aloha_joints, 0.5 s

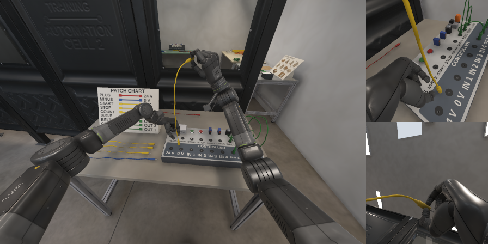R joints 62 6 -17 67 -29 45 48, 638 -30 1295, 64 70 32, -52 9 85, 0, tips 19 35 106, 19 56 108, 6 45 63, -10 43 56, -22 42 51. L joints 78 25 -75 63 102 -56 -4, 595 41 914, -28 -32 -90, -76 65 0, 10, tips 15 -29 124, 15 -66 125, 6 -44 74, -10 -40 66, -21 -39 60. Torso joints 279. Base. Head 0 34. Camera 109 1 1382, 79 0 -61, 0 -100 0
[1.366, 0.437, -1.316, 1.101, 1.781, -0.979, -0.068, 0.11, 0.015, -0.029, 0.124, 0.015, -0.066, 0.125, 0.006, -0.044, 0.074, -0.010, -0.040, 0.066, -0.021, -0.039, 0.060, 1.083, 0.103, -0.296, 1.163, -0.505, 0.779, 0.840, 0.00, 0.019, 0.035, 0.106, 0.019, 0.056, 0.108, 0.006, 0.045, 0.063, -0.010, 0.043, 0.056, -0.022, 0.042, 0.051, 0.279, 0.000, 0.000, 0.000, -0.001, 0.601]

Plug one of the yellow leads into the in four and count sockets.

[1.344, 0.445, -1.325, 1.162, 1.759, -0.949, -0.013, 0.00, 0.017, -0.046, 0.120, 0.018, -0.049, 0.121, 0.006, -0.043, 0.070, -0.010, -0.040, 0.062, -0.020, -0.039, 0.056, 1.083, 0.103, -0.296, 1.162, -0.505, 0.779, 0.839, 0.00, 0.021, 0.050, 0.099, 0.022, 0.040, 0.097, 0.006, 0.045, 0.064, -0.010, 0.043, 0.056, -0.022, 0.042, 0.051, 0.279, 0.000, 0.000, 0.000, -0.003, 0.601]
